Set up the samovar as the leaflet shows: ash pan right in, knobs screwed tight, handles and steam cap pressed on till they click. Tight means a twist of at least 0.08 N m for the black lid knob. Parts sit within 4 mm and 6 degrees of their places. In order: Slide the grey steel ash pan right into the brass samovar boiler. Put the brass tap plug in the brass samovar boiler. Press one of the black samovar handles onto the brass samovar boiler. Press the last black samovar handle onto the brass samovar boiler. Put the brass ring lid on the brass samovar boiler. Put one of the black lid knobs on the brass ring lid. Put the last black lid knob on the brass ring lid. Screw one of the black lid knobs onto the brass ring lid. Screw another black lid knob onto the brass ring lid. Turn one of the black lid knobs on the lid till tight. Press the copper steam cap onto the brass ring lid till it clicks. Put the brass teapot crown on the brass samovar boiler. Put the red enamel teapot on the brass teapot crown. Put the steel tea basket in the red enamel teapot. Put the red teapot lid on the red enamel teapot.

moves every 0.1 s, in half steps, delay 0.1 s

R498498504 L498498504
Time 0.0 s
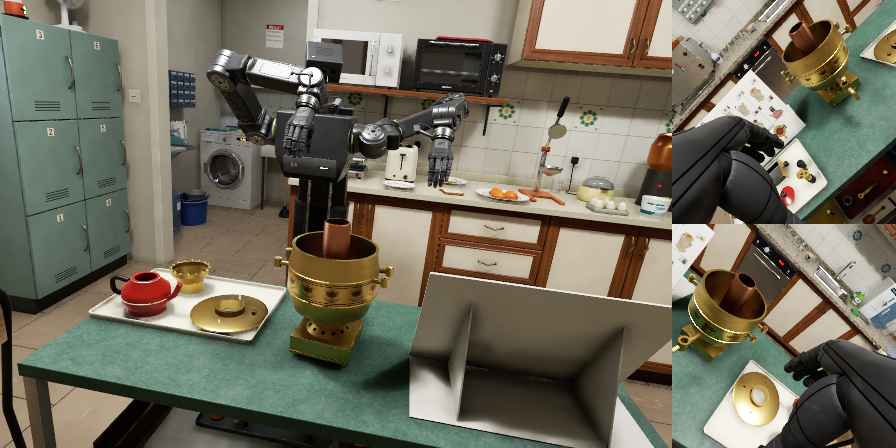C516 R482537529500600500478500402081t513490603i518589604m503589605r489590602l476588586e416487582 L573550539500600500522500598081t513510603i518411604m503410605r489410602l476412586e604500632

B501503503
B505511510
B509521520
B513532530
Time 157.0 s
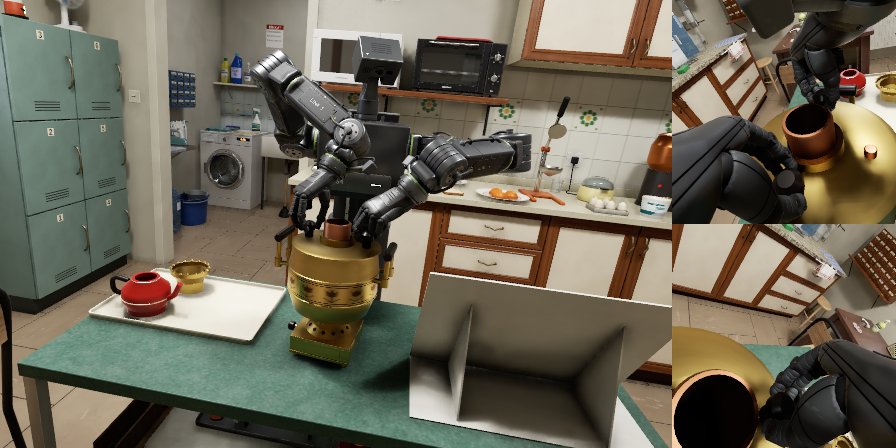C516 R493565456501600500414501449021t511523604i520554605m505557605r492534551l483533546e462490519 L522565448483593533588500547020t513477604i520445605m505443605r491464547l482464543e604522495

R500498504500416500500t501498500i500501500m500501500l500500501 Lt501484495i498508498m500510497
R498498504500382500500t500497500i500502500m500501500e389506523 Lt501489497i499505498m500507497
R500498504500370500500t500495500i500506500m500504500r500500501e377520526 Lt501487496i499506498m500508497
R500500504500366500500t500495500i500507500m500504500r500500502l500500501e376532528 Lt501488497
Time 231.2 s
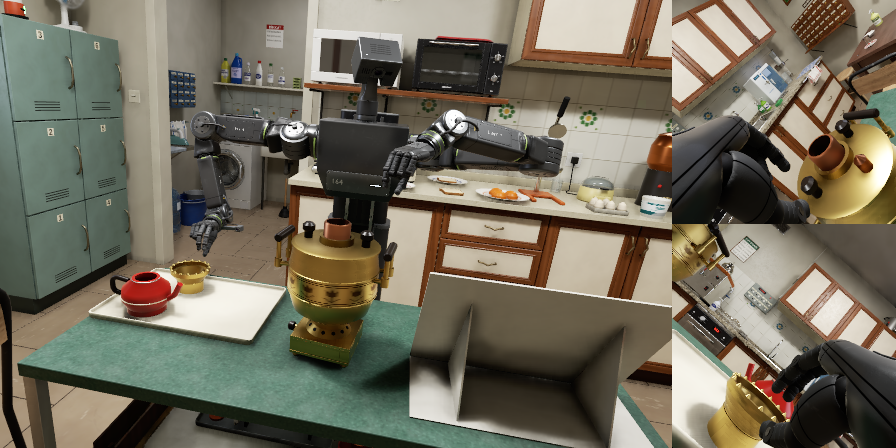C516 R414613531497568427497427432026t513520604i520559606m505559605r492534556l482533550e398532602 L534544468472593475569538561018t513482604i513439605m505464562r492466555l482467550e634526515

R501500498
R496510489
R493520477
R490532465500498500500
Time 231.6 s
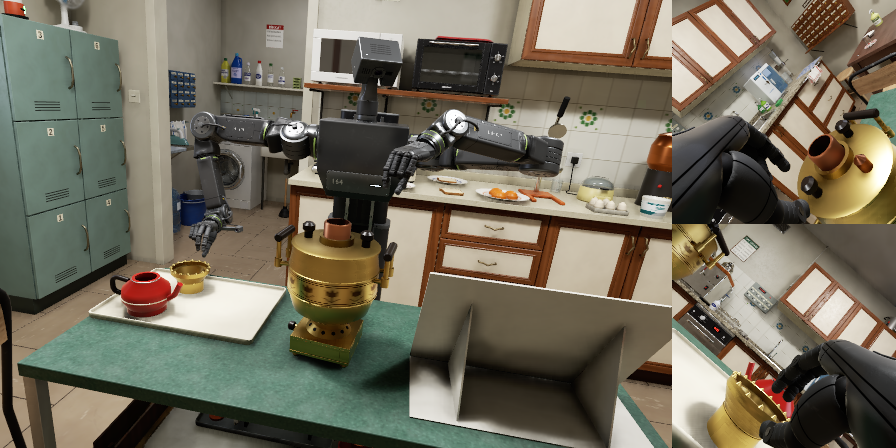C516 R414614530497568427497427432026t513520604i520559606m505559605r492534556l482533550e398533602 L535543469472593475569538561018t513482604i513439605m505464562r492466555l482467550e634526515

R489538460
R491536461
R497528468t500502500i500496499m500498500
R501518478t500507500i500493499m500492500
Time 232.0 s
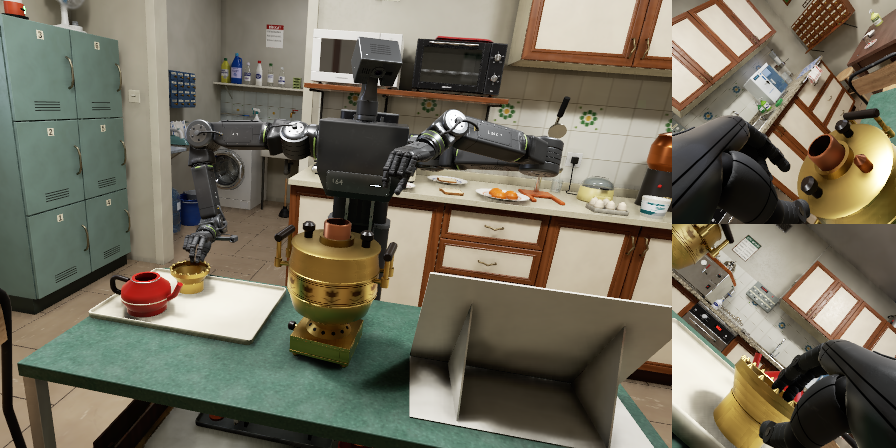C516 R412620523498568427498427432026t513520604i520559606m505559605r492534556l482533550e397539594 L534543468472593475569538561018t513482604i513439605m505464562r492466555l482467550e634526515

R501508487t500510500m500489500
Rt500504500i500496500m500496500
Rt500503500i500496500m500495500
R502500501t500503500m500501500
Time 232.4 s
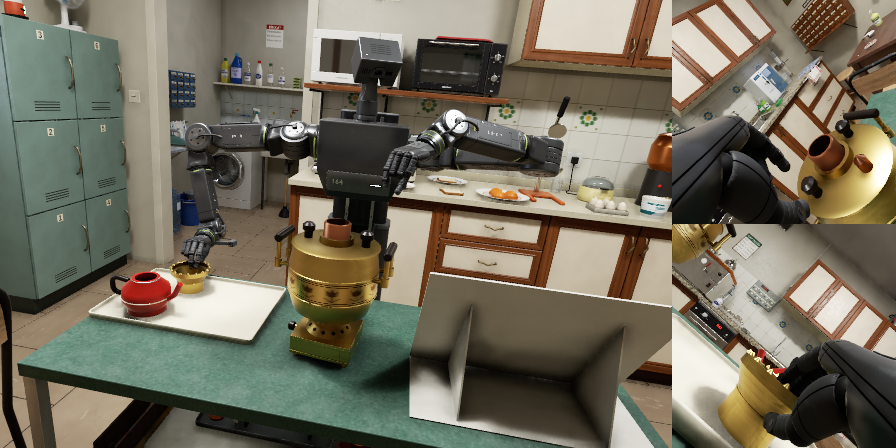C516 R412622520498568427498427432012t513528604i520552605m505551605r492534556l482533550e396541591 L535543469472593475569538561018t513482604i513439605m505464562r492466555l482467550e634526515

R502502501i500496500
Rt500504500i500501500
Rt500504500i500501500
Rt500504500
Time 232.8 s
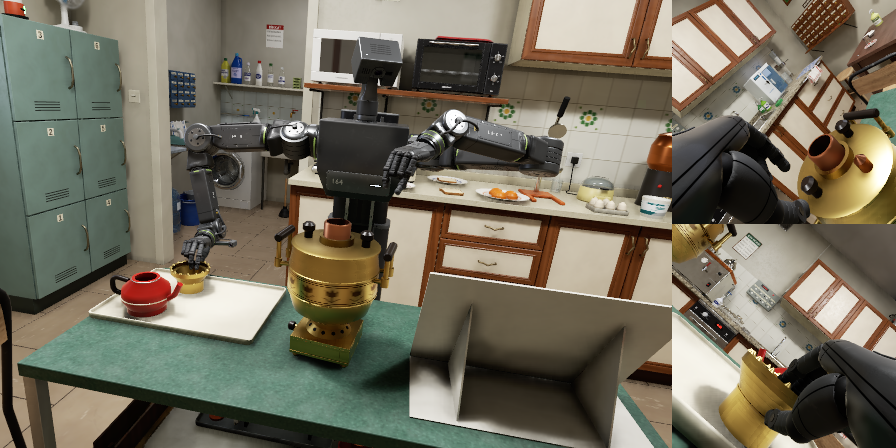C516 R412622520498568427498427432008t513532605i520551605m505552605r492534556l482533550e396541591 L535543468472593475569538561018t513482604i513439605m505464562r492466555l482467550e634526515

R502496501t501511496i499492498m500494498r500500498l500500499
R503480499t503523488i497485494m499488494l500500498
R504462500t505532480i496480491m499483491r500500497l501500498
R505448502t504531481l501500498
R505450504r500500498l501500498
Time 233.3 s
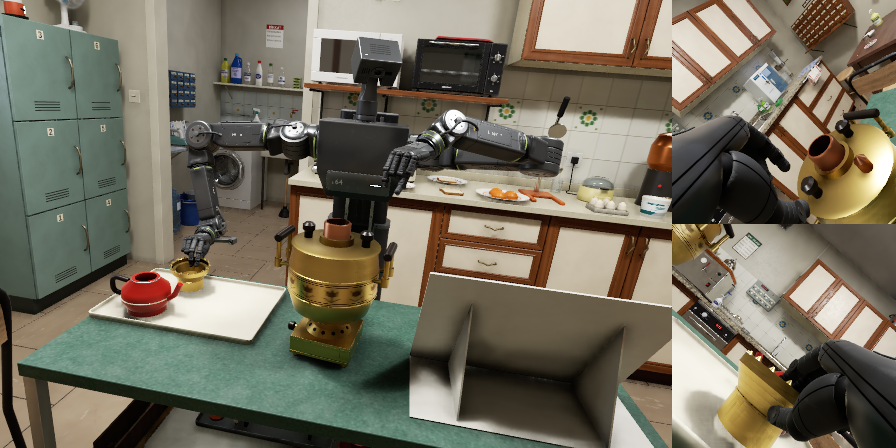C516 R412619520498568427498427432003t513535603i520549605m506550605r492534554l482533549e397540593 L534544468472593475569538561018t513482604i513439605m505464562r492466555l482467550e634526515

R503464503t505529483i496482492m498483491r500500498
Rr500500498l500500498
R502492501
Ri499481491r500500498l500500498
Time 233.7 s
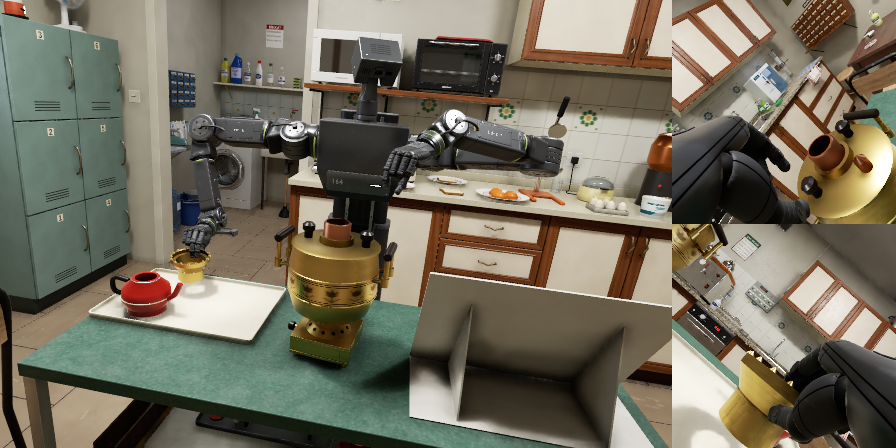C516 R412614520498568427498427432002t512535603i517549605m506550605r492533552l483533547e397535598 L535543469472593475569538561018t513482604i513439605m505464562r492466555l482467550e634526515

Rm499486492r500500498
hold
Rr500501498l500501499
R503498503
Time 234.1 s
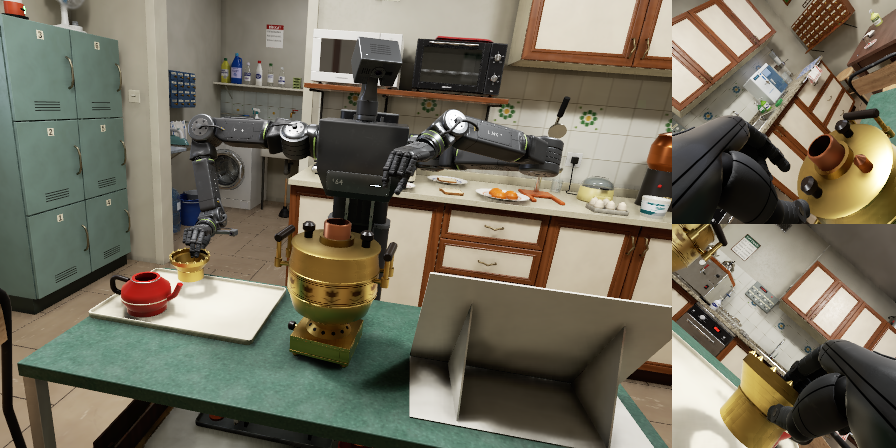C516 R412613520498568427498427432002t513534603i518549605m506549604r492533549l482533545e397535598 L535543469472593475569538561018t513482604i513439605m505464562r492466555l482467550e634526515

R504498502
hold
Rt504529482r500501499l500501499
hold
hold
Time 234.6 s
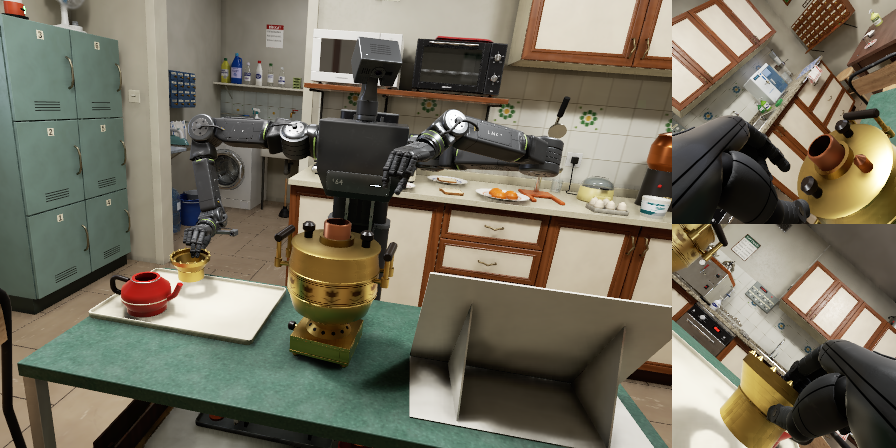C516 R412613520498568427498427432002t513535603i518549605m506549604r492534548l482534544e397535598 L535543468472593475569538561018t513482604i513439605m505464562r492466555l482467550e634526515

R502486501
R503472499
R507446485498498499500t504529483r499501499
R511424470498494499500
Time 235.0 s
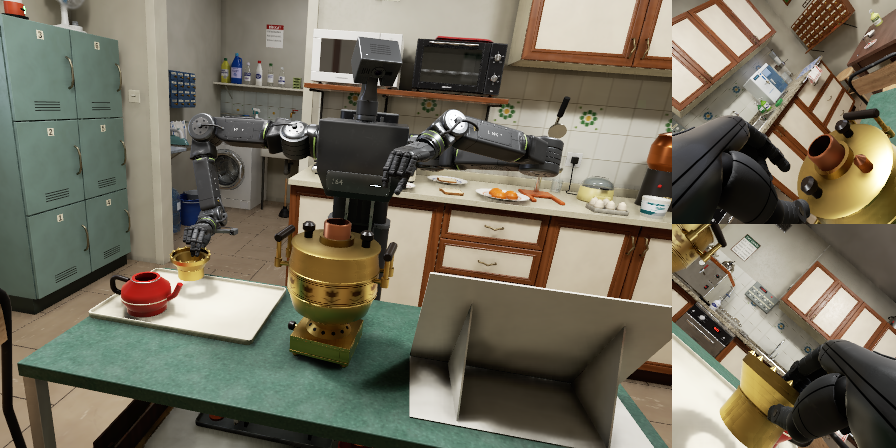C516 R412612520498568427498427432002t513535603i518549605m506549604r492535547l482535543e398534600 L534543468472593475569538561018t513482604i513439605m505464562r492466555l482467550e634526515

R516408446498490499500
R521404428497488501500
R529404415496484500500
R537406412494482499500
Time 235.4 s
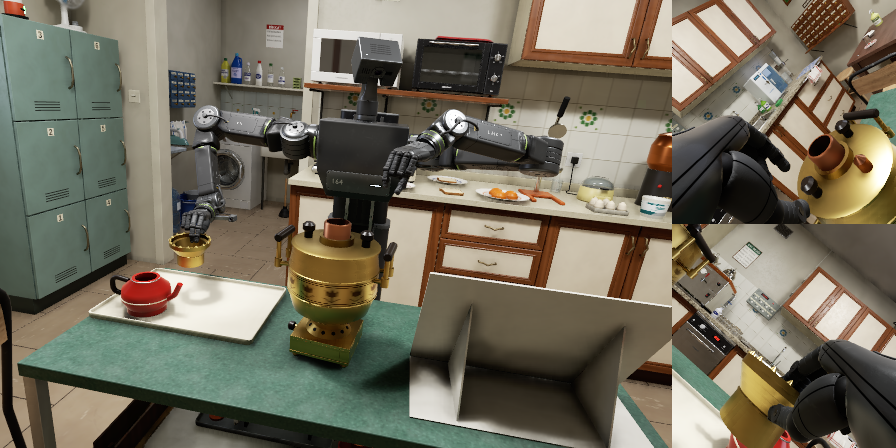C516 R415598511502568427501427432002t513535603i518549605m506549604r491536547l482535543e400529605 L535543469472593475569538561018t513482604i513439605m505464562r492466555l482467550e634526515

R546410411495480498500
R556414413495480498500m498485491
R567414418494480499500
R578414423494478499500
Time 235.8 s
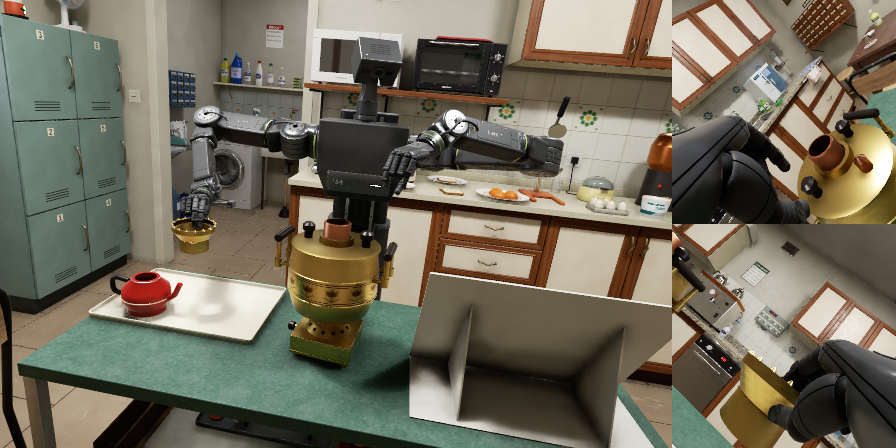C516 R422582495510567426508425434002t512535603i518549605m505549604r491536547l482535543e399530603 L535543468472593475569538561018t513482604i513439605m505464562r492466555l482467550e634526515

R589416434496478500500m501486492
R599418446496478498500
R607422458496480498500
R611428467496480500500
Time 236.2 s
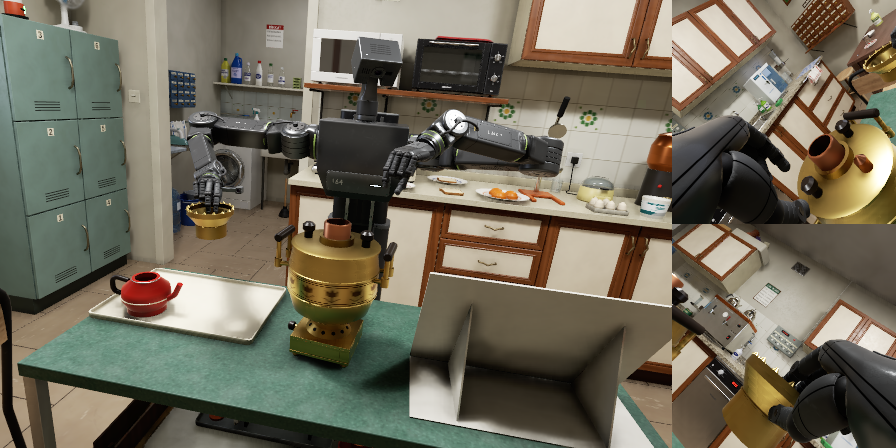C516 R436568483520565427516424437002t512535603i518549605m502549604r491536547l482535543e397533595 L535543468472593475569538561018t513482604i513439605m505464562r492466555l482467550e634526515

R618436472497480501500
R624442477497480501500t504528484m502487493e499522414
R628444478498482499500e502518402
R628442478498484499500e509510392
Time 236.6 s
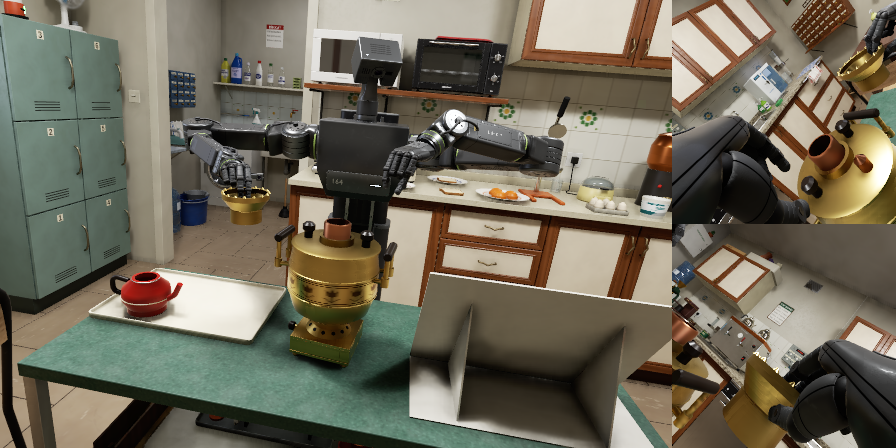C516 R457557477528564429524423440002t512535603i518549605m502549604r491536547l482535543e396537582 L535543468472593475569538561018t513482604i513439605m505464562r492466555l482467550e634525515

R629446477498484499500e519506379
R629450472497486501500
R628454463
R624460453
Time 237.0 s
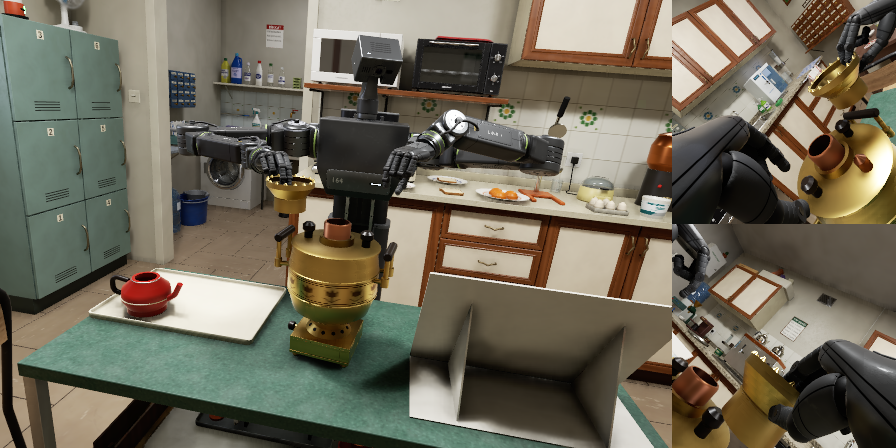C516 R479548472535564432529423443002t512535603i518549605m503549605r491536547l482535543e398538562 L535544468472593475569538561018t513482604i513439605m505464562r492466555l482467550e634525515

R607478452
R582498458t503528485m501486492e556508405
R549516474
R521522487
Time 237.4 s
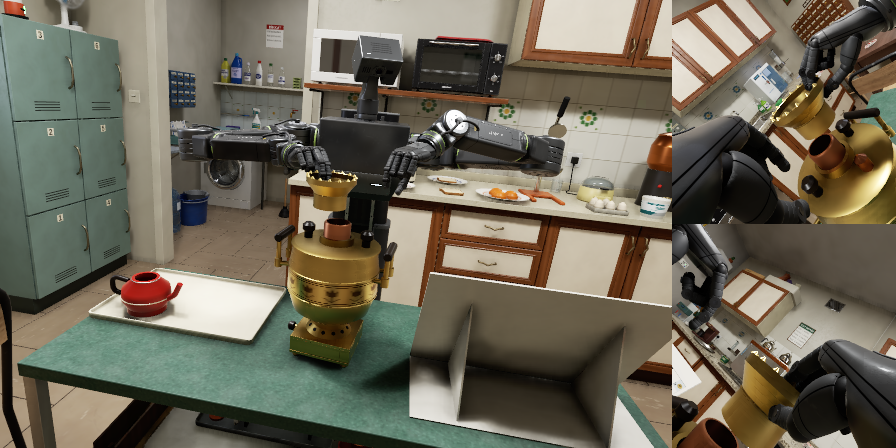C516 R497543465536564432531423444002t512535603i518549605m503549605r491536547l482535543e408539540 L535544468472593475569538561018t513482604i513439605m505464562r492466555l482467550e634525515

R505518498
Rm498484491
R498502504
hold
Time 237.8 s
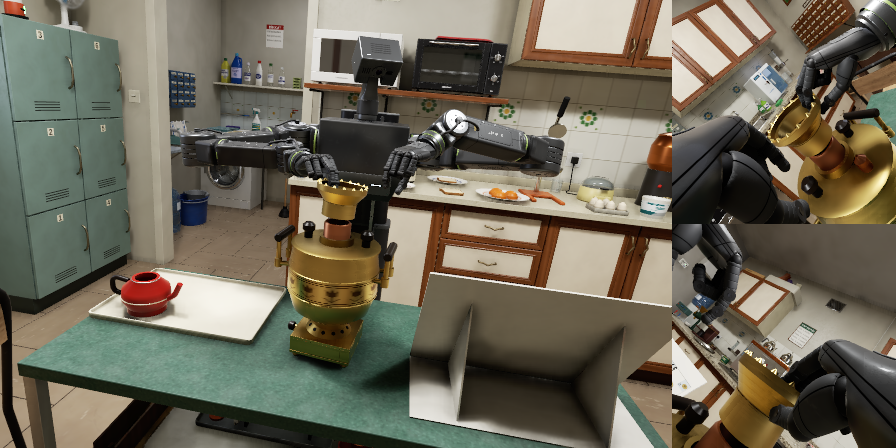C516 R502547462536564432530423444001t511535603i518548605m506549605r491536547l482535543e410541537 L535543468472593475569538561018t513482604i513439605m505464562r492466555l482467550e634525516

Rt506528484i498484492m496483490
Rt510527485i499487494m495482489
Rt513527485i499491495m496481488
R497498501t516527485i497496498
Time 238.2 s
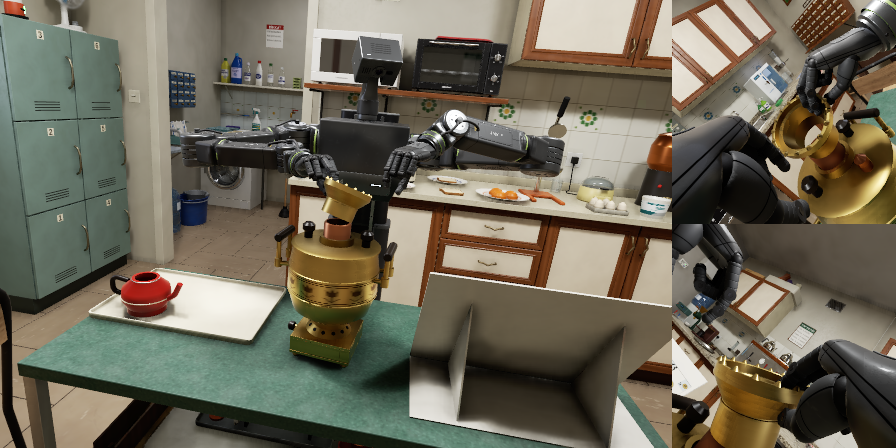C516 R502547462536564432530423444000t503536602i520541603m506550605r491536547l482535543e410541537 L535543468472593475569538561018t513482604i513439605m505464562r492466555l482467550e634525516

Ri496499499
Rt517527484i497494497
R498498504t517526485i497488494m499481488
hold
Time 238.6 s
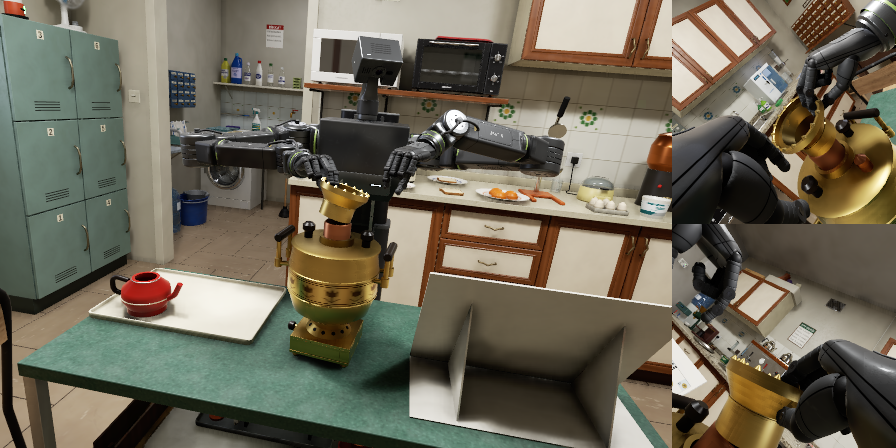C516 R501547462536564432530423444000t506537602i520547605m505550605r491536547l482535543e410541537 L535544468472593475569538561018t513482604i513439605m505464562r492466555l482467550e634525516

Ri496485492
hold
R497498501501500494500i498483492
R495498498502500481500t514527485i501481491
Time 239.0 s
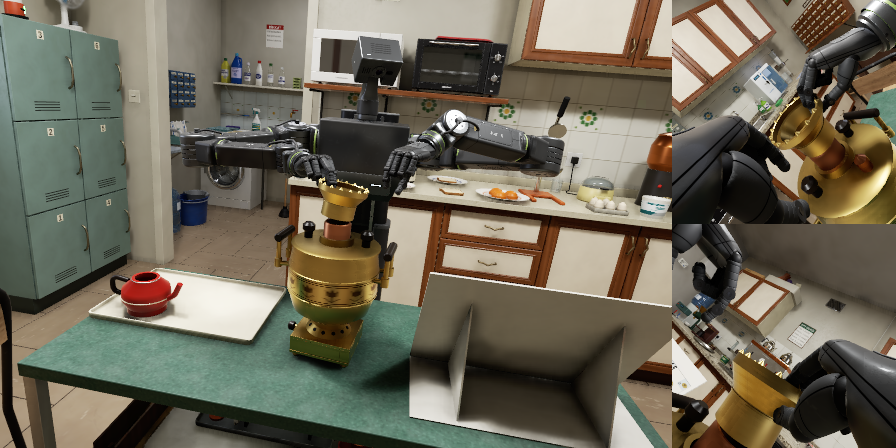C516 R501547462536564432530423444000t508536602i515548604m506549605r491536547l482535543e410541537 L535543468472593475569538561018t513482604i513439605m505464562r492466555l482467550e634525516

R494500495503500473500
R492498494503500469500t511528484i495485493
R494498495501500474500
hold
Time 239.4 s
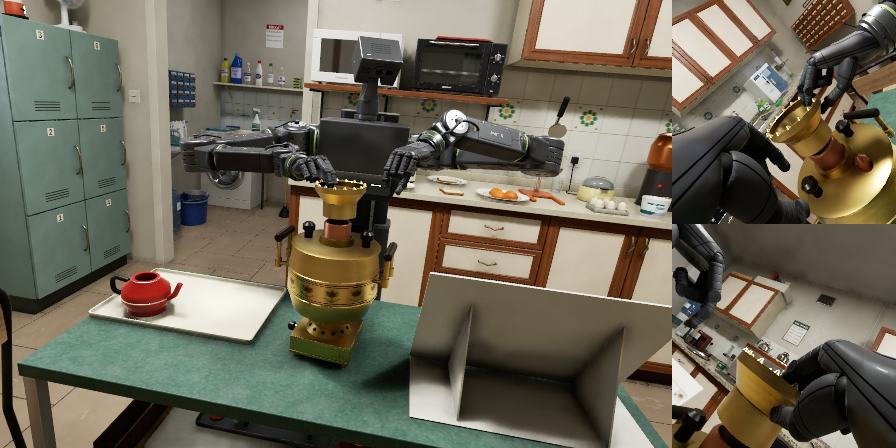C516 R501547461544560433520421442000t511535603i520548605m506549605r491536547l482535543e410546539 L535543468472593475569538561018t513482604i513439605m505464562r492466555l482467550e634525516

Rt511528484i497482491
R501498503
hold
Rt508528484i498481490m498485491
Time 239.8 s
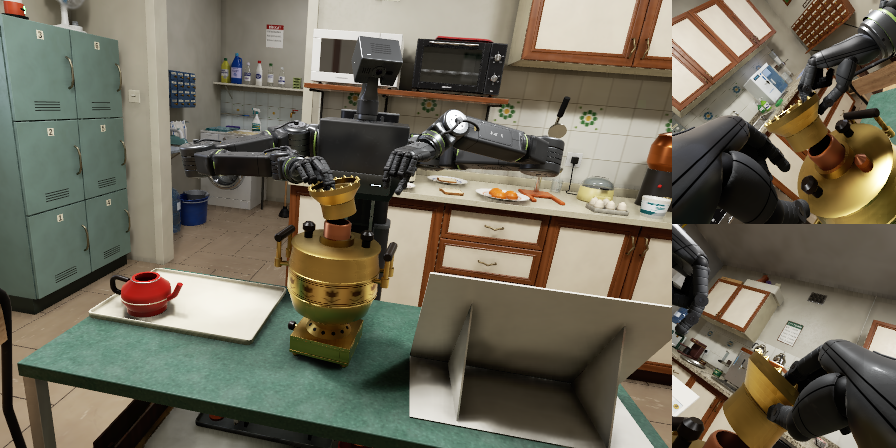C516 R500547460548557433515420442000t514535603i518549605m506547604r491536547l482535543e410549539 L535543468472593475569538561018t513482604i513439605m505464562r492466555l482467550e634525516

Rt503528484i498480490m499489493
Rt497527485i498480490m499495497
R503498503499500506500t491523487i498480490m500503502
R505498504501500513500t489523487m501506505
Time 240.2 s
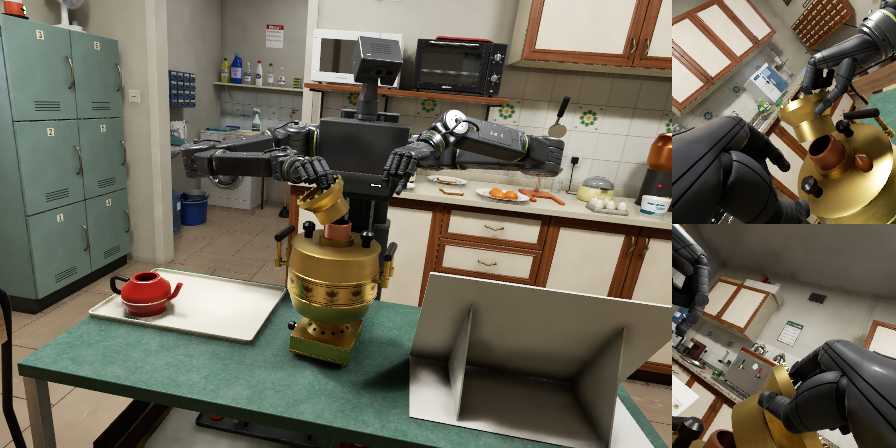C516 R500547460548557433515420442000t527539602i518547604m504536598r491536547l482535543e410549539 L535543468472593475569538561018t513482604i513439605m505464562r492466555l482467550e634525516

R506498505500500520500t488523487i497481491m501504503
R508496506498500523500t487522487i497482491m500496497
R508496506498500523500
R509498504500500524500t487523487i496482491m500492495e507460484
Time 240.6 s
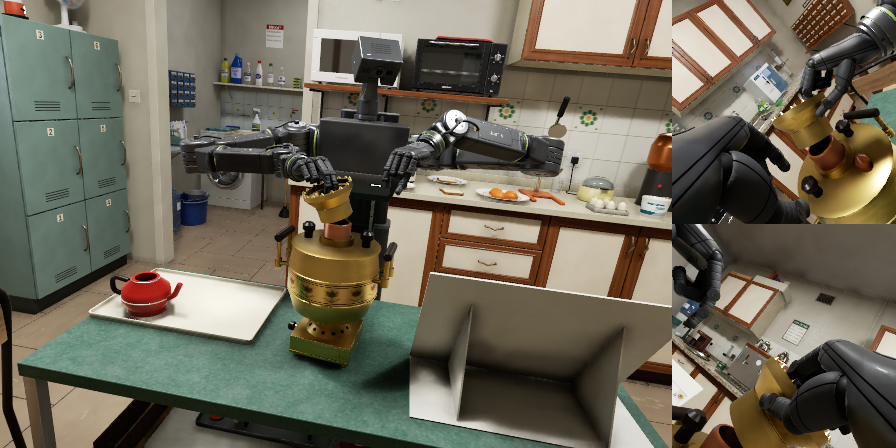C516 R501548460542561433522421442000t524538602i520548605m505542602r491536547l482535543e410545538 L535544468472593475569538561018t513482604i513439605m505464562r492466555l482467550e634525516

R510498502500500524500
R510496502500498524500t485524486i496485493m499494496
R509496504498498523500t485527484i495489495
R507496503498500523500
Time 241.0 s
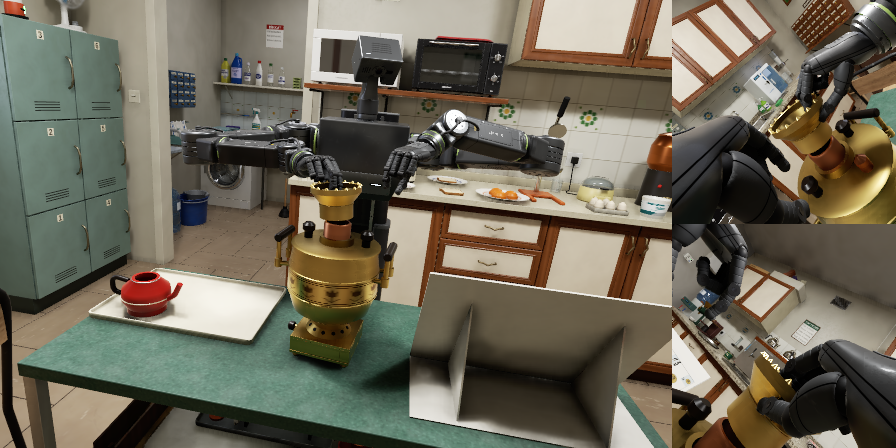C516 R503548461533567433534426442000t523535603i523547605m506542602r491536547l482535543e411539535 L535544468472593475569538561018t513482604i513439605m505464562r492466555l482467550e634525516

R508498506498500523500t487525485i497484492m500491494
R509498504499500522500t488524486m501488492
hold
R501498503m497490494
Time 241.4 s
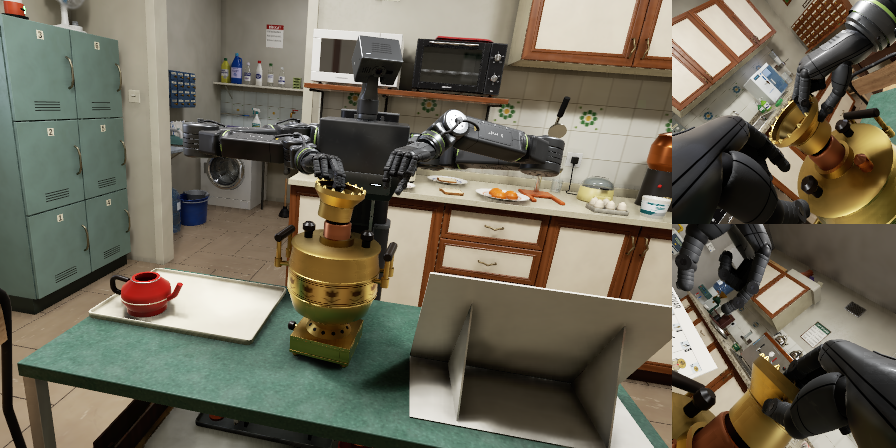C516 R504548461523570433544431443000t520536603i520548605m507545603r491536547l482535543e413534532 L535544468472593475569538561018t513482604i513439605m505464562r492466555l482467550e634525516

R498506504
R498512504m498488493
R500520504i497484493m499486491
R501524503
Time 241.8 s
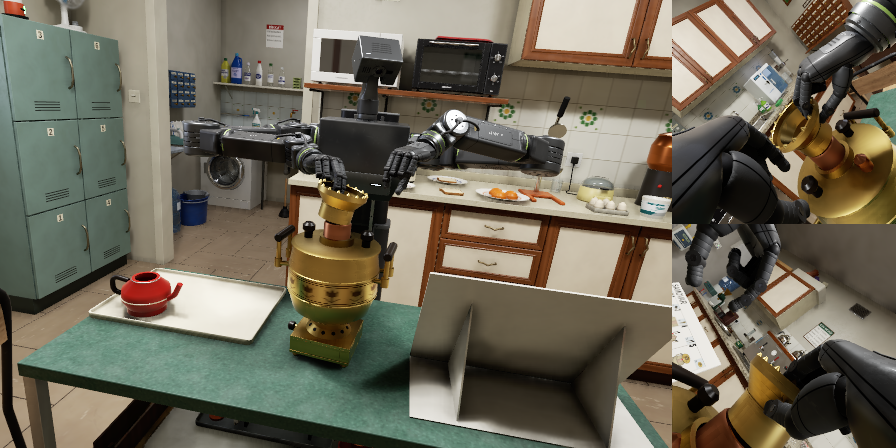C516 R504549461522571433546432443000t518536603i520549605m505546604r491536547l482535543e413534532 L535543468472593475569538561018t513482604i513439605m505464562r492466555l482467550e634525516

R501534503
R500542500e503522499
R499546497
R501546494t503527484i496481492m499488494
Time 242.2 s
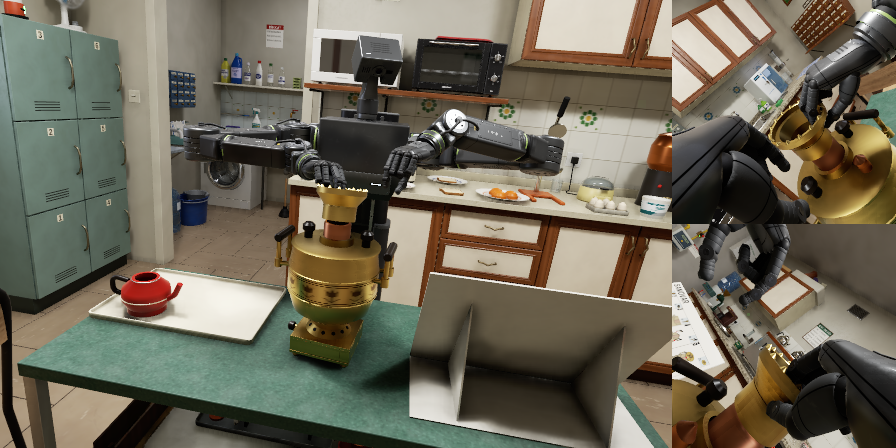C516 R504552461522570432546431444000t516537602i521550605m506546603r491536547l482535543e413537532 L535543469472593475569538561018t513482604i513439605m505464562r492466555l482467550e634525516

R501540492
hold
hold
hold
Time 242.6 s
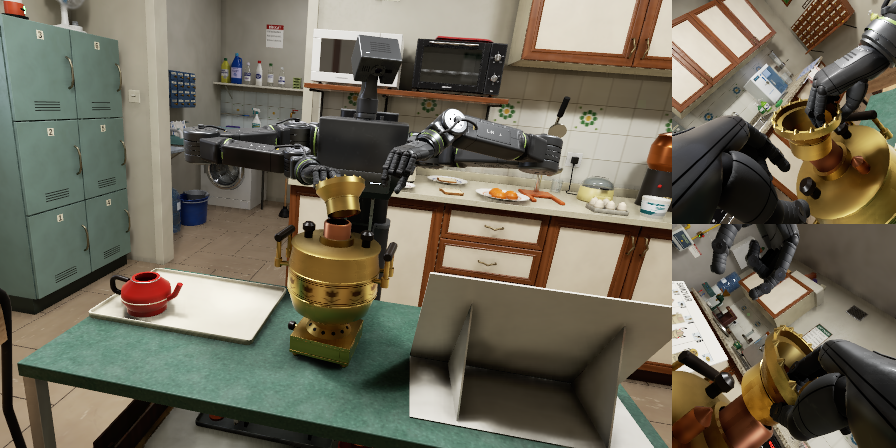C516 R503555463522569431546430445000t512538602i518548605m508548603r491536545l482535543e413539533 L534543470472593475570538561018t513482604i513439605m505464562r492466555l482467550e634525515

hold
R504512491
R501500498
R499490506504500502500
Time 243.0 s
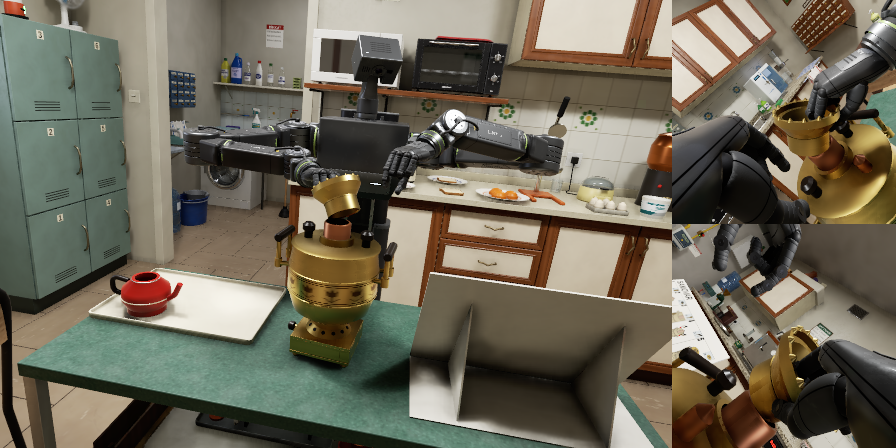C516 R503556462522570432545431444000t513541601i518551606m508550604r491536546l482535543e413539533 L535543469472593475569538561018t513482604i513439605m505464562r492466555l482467550e634525515

R497482512
R496472514
R495464511
R497462507t503525484i499482492m496486492
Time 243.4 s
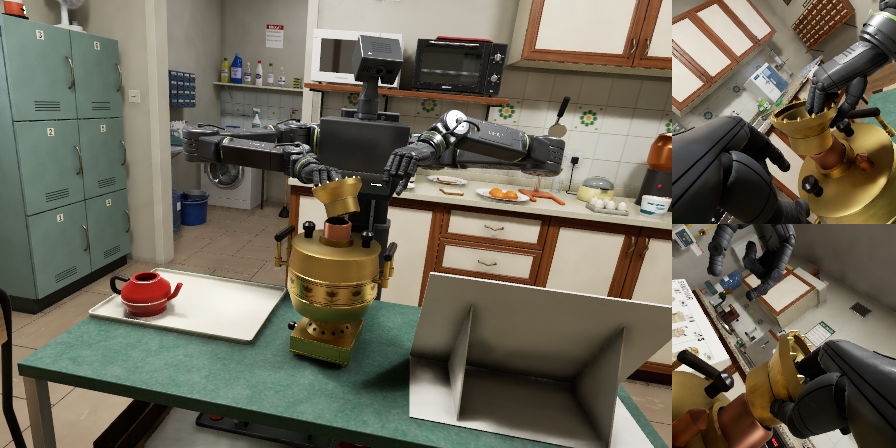C516 R503554462521571433546432443000t514540601i518549606m508549605r491536546l482535543e412537533 L535544468472593475569538561018t513482604i513439605m505464562r492466555l482467550e634525516

R500462504
R500464504
R500468504
R500478504
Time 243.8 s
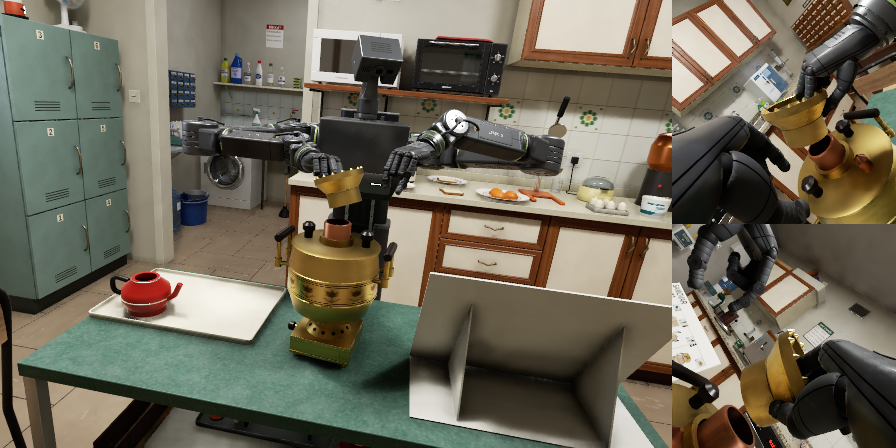C516 R503547463521571433546432443000t514538602i522548606m502549605r491536546l482535543e412533534 L535543468472593475569538561018t513482604i513439605m505464562r492466555l482467550e634525516

Rm502485491
hold
hold
R498500499502500505500
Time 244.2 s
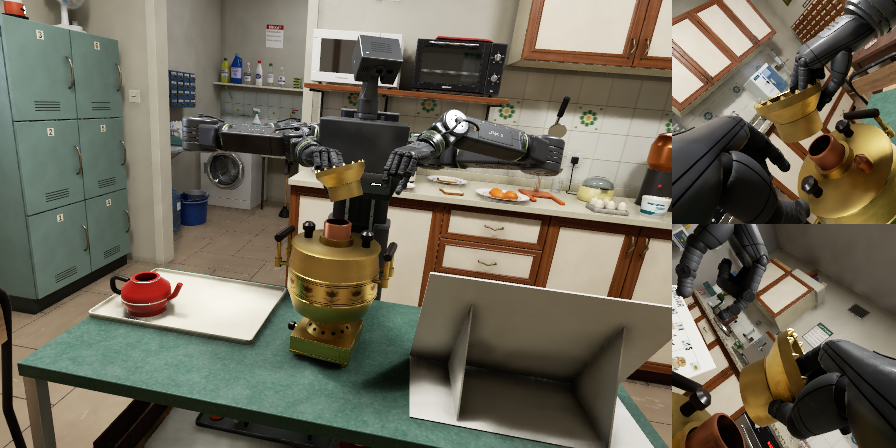C516 R503545463521571433546432443000t515538602i523548605m503549605r491536546l482535543e412531534 L535543468472593475569538561018t513482604i513439605m505464562r492466555l482467550e634525516

R499502497506500511500e507472494
R498502495511500516500
R499502497512500518500t501526483i494483491
R499502497512500518500
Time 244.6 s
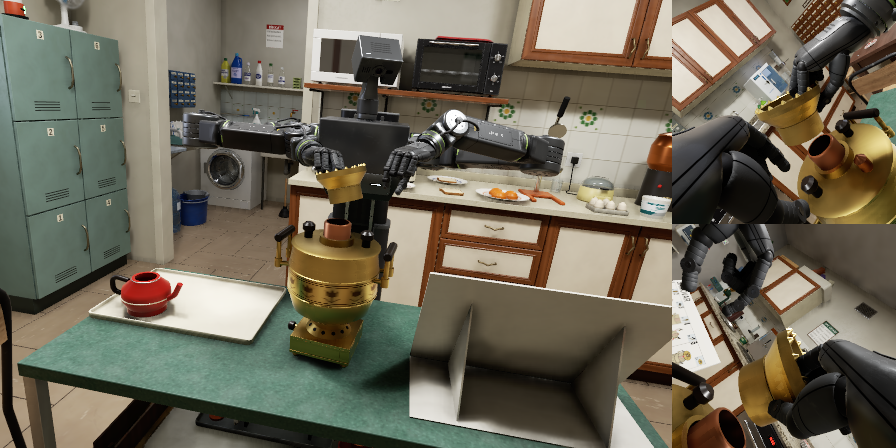C516 R503546462517574435550437441000t515538602i523548605m504549605r491536546l482535543e413528533 L535544468472593475569538561018t513482604i513439605m505464562r492466555l482467550e634525516

R499504497512500518500
R500502496512500518500t502526483i499483492m501487493
R498502495512500518500
R500502496512500518500t501525483i502484493m500489494
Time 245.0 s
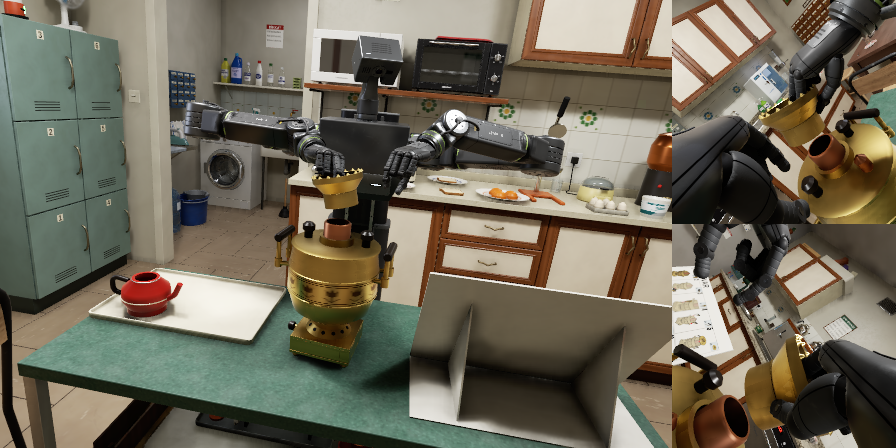C516 R502547461509580441556447436000t514540601i515549605m505547604r491536546l482535543e415522531 L535543468472593475569538561018t513482604i513439605m505464562r492466555l482467550e634525516

R498502495510500517500t500525484i502485494m498490495
R499502497510500517500
R499502497509500515500t500526483i497483492
R499502502507500510500
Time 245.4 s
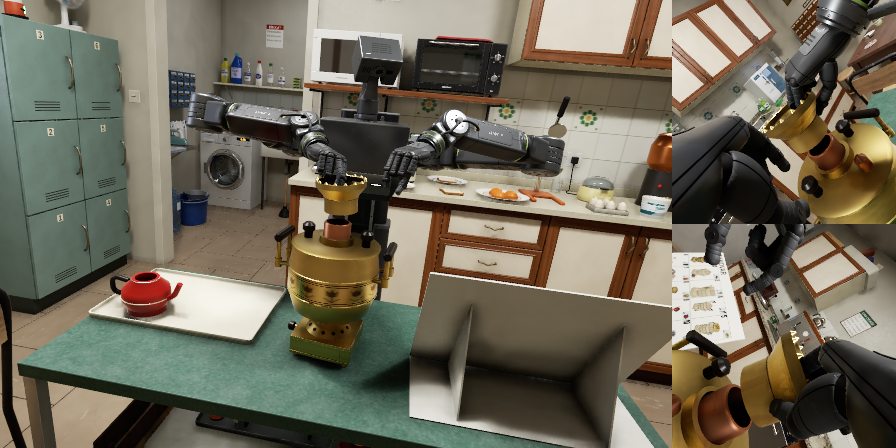C516 R502548460500585447561458433000t514540601i519549606m506549604r491536546l482535543e418517530 L535543468472593475569538561018t513482604i513439605m505464562r492466555l482467550e634525516

hold
Rt500525484i503484494m499488494
hold
hold
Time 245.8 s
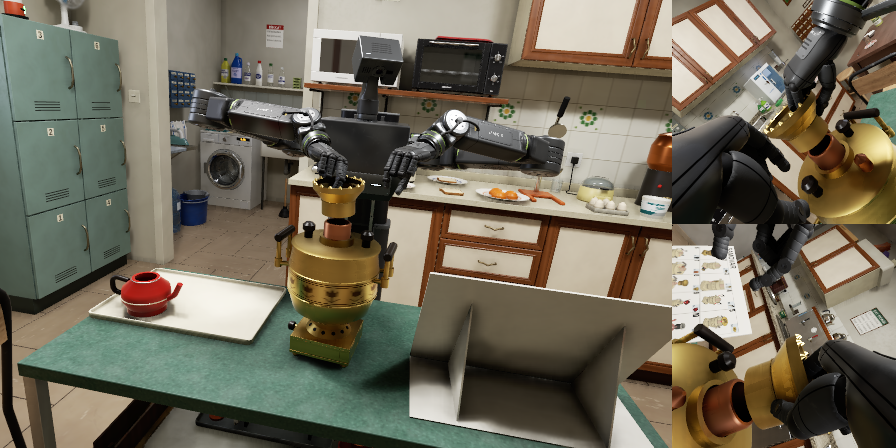C516 R501548460496586450563463432000t513540601i516549605m505548604r491536546l482535543e419515529 L535543468472593475569538561018t513482604i513439605m505464562r492466555l482467550e634525516

R501502503496500505500t500526483i496483492m499487493
R502506505492500507500
R504510506490500508500
R503508508488500508500
